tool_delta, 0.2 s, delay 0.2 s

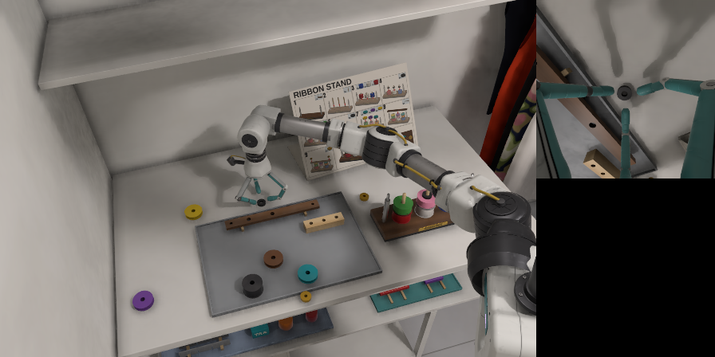R -96 1132 1047, 0 100 0, 71 0 70, 42, tips 0 -28 168, 24 14 167, -23 13 168. Base. Camera 1133, -5 70 71, 100 7 0

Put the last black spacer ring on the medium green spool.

R497499521500500500499i499500500m500500500 B500500500
